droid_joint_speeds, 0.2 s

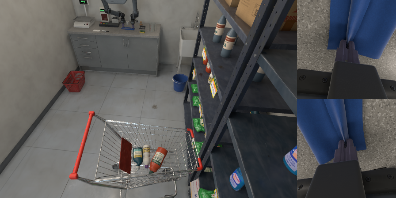R joints 5 2 -18 71 -14 -75 -52, 420 -141 935, 0 0 -100, 99 -13 0, 4. L joints 17 -1 -29 57 -21 -71 -49, 449 57 936, 0 0 -100, -99 13 0, 4. Torso joints 760. Base. Camera -2777 -770 2093, 73 7 -68, 11 -99 1

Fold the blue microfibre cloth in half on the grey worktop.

[0.00, 0.00, 0.00, 0.00, 0.00, 0.00, 0.00, 0.77, 0.00, 0.00, 0.00, 0.00, 0.00, 0.00, 0.00, 0.77, 0.000, 0.000, 0.000, 0.00]
